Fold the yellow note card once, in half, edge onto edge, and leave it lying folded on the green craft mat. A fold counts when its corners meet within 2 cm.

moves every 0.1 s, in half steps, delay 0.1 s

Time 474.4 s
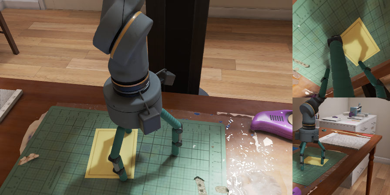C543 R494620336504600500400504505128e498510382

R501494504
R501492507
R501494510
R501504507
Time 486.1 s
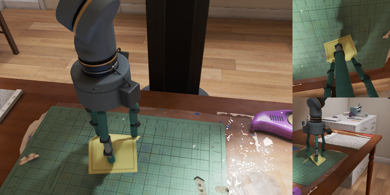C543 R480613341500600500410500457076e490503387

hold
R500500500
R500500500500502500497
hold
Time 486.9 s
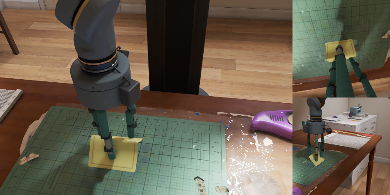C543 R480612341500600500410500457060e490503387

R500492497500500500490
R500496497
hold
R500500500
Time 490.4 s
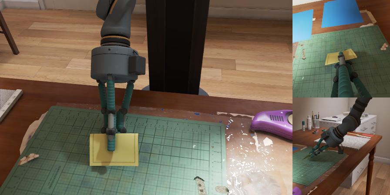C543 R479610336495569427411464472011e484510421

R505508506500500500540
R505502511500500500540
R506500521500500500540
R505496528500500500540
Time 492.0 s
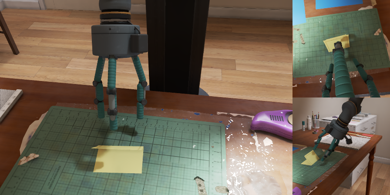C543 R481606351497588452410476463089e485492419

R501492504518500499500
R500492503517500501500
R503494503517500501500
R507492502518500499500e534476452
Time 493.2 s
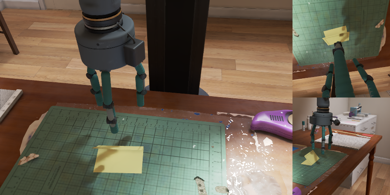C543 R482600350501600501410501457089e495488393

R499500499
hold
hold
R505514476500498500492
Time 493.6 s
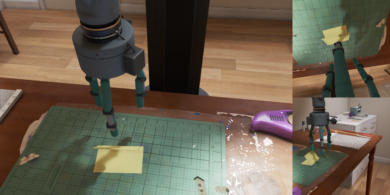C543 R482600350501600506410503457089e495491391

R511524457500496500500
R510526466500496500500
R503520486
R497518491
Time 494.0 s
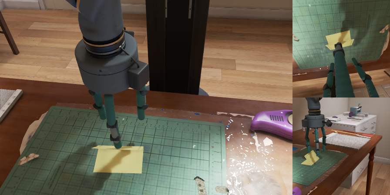C543 R484604343501600507411504455081e496498387

R499520484
R501524480
R499526482
R496526487
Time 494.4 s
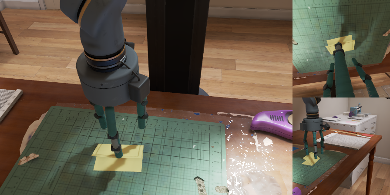C543 R484608341501600507411504455081e496503384

R498526489
R500526492496500501500
R500526494494500500500
R500524497492500500500
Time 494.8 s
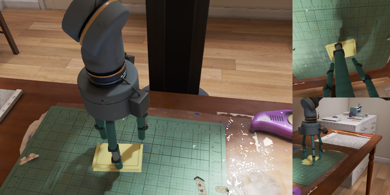C543 R483614338500600506411503455081e496508382

R499522501490500501500
R500516503
R500514503501500499500
hold
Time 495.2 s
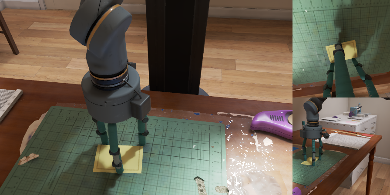C543 R483618338500600499411499455082e495507382

hold
hold
R501516507506500500488
R500516508
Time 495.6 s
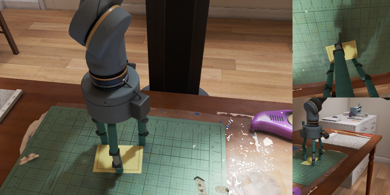C543 R483618338500600499411500455082e495507382

hold
R501518510
hold
hold
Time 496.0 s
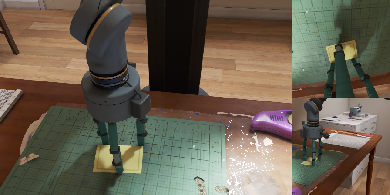C543 R483617338500600498411499454076e495507383

R501518510507500499494
hold
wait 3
R501514510
R501510510504502499500
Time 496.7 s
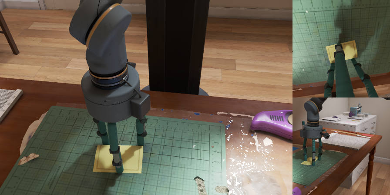C543 R483617338500600498411499454075e495506383

hold
hold
hold
R503516509507500499500
R503520509510500499500
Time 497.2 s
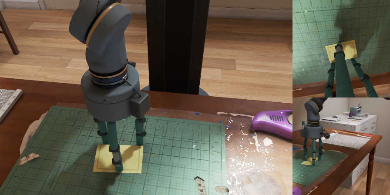C543 R483617338500600498411499455072e495506383

R503522509510500499500
R503522509510500499500
hold
hold
R503522500510500499490
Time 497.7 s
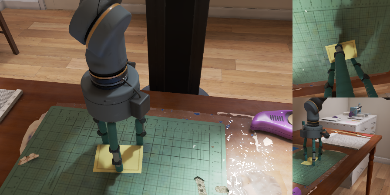C543 R483617338500600499411499455072e495507382

R502520493509500497490
R502520496507500499490
R501520499507500499490
R501520501507500499490
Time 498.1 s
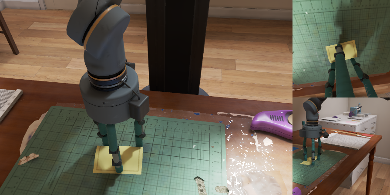C543 R483617337500600500411500455068e495508382

R503522503506500500490
R501522504506500500490
hold
R501522504
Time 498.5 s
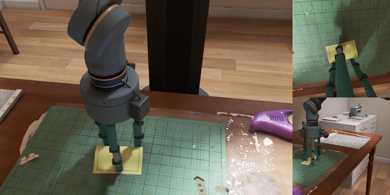C543 R483617337500600499411500455062e495508382

hold
R503522506507500499492
hold
hold
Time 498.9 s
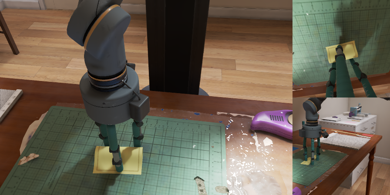C543 R483617336500600499411500455059e495508382

R503516509
R503512509510500499500
R502510514
R502512517
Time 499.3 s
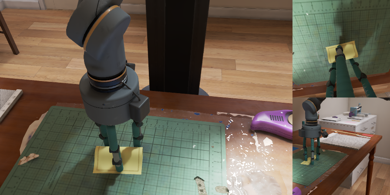C543 R483617336500600500411500455059e495508382

R502512514
R502512511
hold
hold
R502512514504500499490
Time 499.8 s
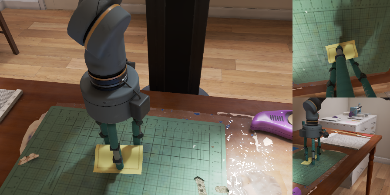C543 R483617337500600501411500455058e495507382

R502510517
R502510517506500500490
R502508511507500499490
hold
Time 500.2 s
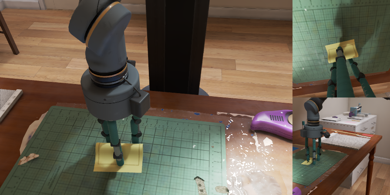C543 R483617339500600500411500455050e495506383

R501510507504500499500
hold
hold
R501506507504500499540
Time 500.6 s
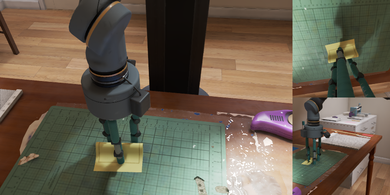C543 R483617339500600500411500455044e495506383

R501500507503500500540
R501490504500500500540
R501474501500500500540
R500458503500500500540
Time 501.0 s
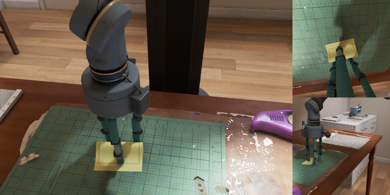C543 R483616340500600500411500455054e495504384

R501448504500500500540
R500440508501500499540
R501438510501500499540
R501446513500500500535
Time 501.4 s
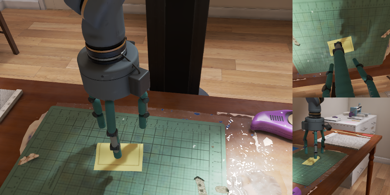C543 R483605341500600500411500455093e496496387

R502458511
R501478507
hold
hold
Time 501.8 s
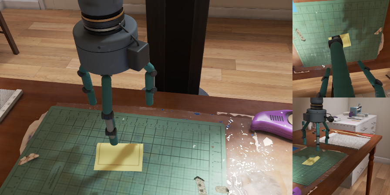C543 R484596343500600499411500455127e496490392

hold
hold
hold
hold
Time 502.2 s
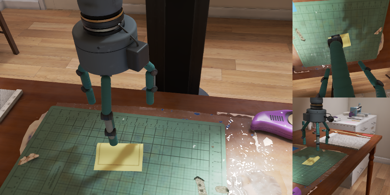C543 R484596343500600500411500455127e496490392

hold
hold
hold
hold
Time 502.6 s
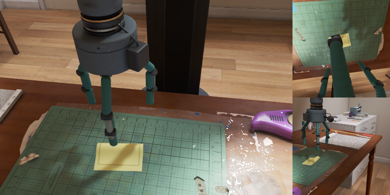C543 R484596343500600500411500455127e496490391

hold
hold
hold
hold
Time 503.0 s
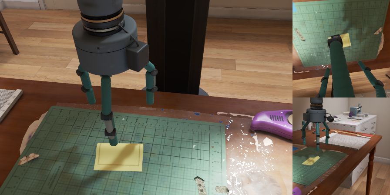C543 R484596343500600500411500455127e496490391

done
